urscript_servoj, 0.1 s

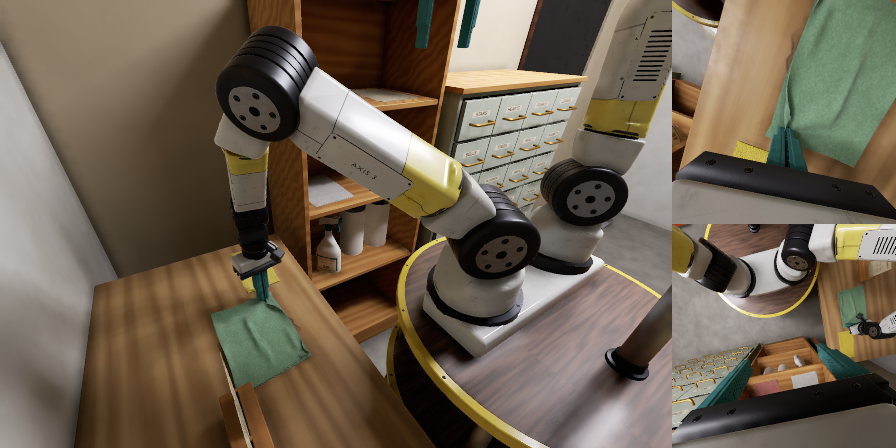R joints -39 1 6 79 -7 106 43, 355 30 1359, 0 0 -100, 0 100 0, 110. L joints 60 44 28 112 -54 33 17, 457 449 770, 0 0 -100, -17 98 0, 2. Camera -147 581 1363, 73 -44 -53, -51 -86 1
servoj([-0.6735, 0.0103, 0.1015, 1.3874, -0.1212, 1.8515, 0.7474]) # right
rq_move(0) # right
servoj([1.0536, 0.7672, 0.4939, 1.9561, -0.9453, 0.5747, 0.3051]) # left
rq_move(250) # left

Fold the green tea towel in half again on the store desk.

rq_move(185) # left
